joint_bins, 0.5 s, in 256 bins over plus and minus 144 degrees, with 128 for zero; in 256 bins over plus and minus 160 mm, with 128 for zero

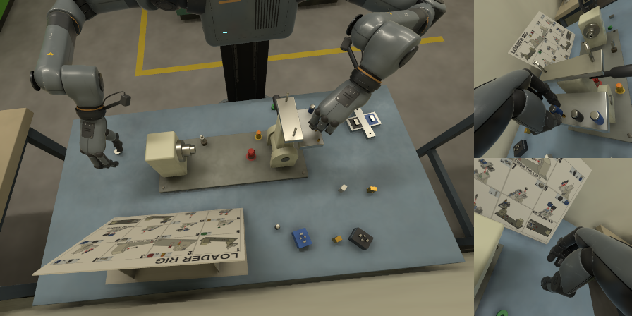R joints -34 77 34 116 -115 63 -147, 444 -441 144, 0 0 -100, 94 -34 0, 29, tips 17 24 124, 26 69 125, 6 70 125, -13 40 66. L joints 22 69 -12 139 82 -71 7, 461 144 214, 2 -6 -100, -59 81 -6, 1, tips 16 -34 123, 24 -58 125, 6 -44 64, -14 -43 57. Torso joints 572. Base. Camera 761 -76 752, -40 -1 -92, 10 99 -5

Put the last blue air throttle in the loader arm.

128 128 128 128 128 128 128 77 128 128 128 128 128 128 128 128 128 128 128 128 126 128 128 128 128 129 127 0 128 128 128 128 128 128 128 128 128 128 128 128 128 128 128 128
